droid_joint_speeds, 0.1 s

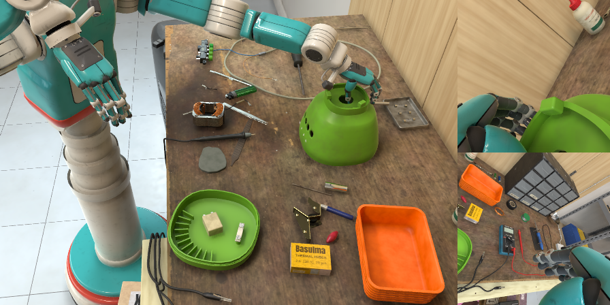R joints 129 51 -80 107 -92 96 -125, 363 -145 347, 0 0 -100, 100 0 0, 63, tips 10 -8 81, 14 69 82, 3 70 83, -8 70 80, -19 69 68. L joints 77 34 -46 30 33 -45 28, 532 360 118, 18 10 -98, -85 -49 -21, 35, tips 10 -7 82, 13 -52 82, 2 -52 83, -8 -53 80, -18 -54 72. Torso joints 256. Camera 788 -404 728, -44 54 -71, 78 63 -1

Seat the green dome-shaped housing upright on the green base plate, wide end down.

[0.00, 0.00, 0.00, 0.00, 0.00, 0.00, 0.00, 0.00, 0.000, 0.000, 0.000, 0.000, 0.000, 0.000, 0.000, 0.000, 0.000, 0.000, 0.000, 0.000, 0.000, 0.000, 0.000, 0.00, 0.00, 0.00, 0.00, 0.00, 0.00, 0.00, 0.51, -0.001, 0.015, 0.000, 0.000, 0.013, 0.000, 0.000, 0.012, 0.000, 0.000, 0.009, 0.000, 0.000, 0.028, -0.002, 0.000]
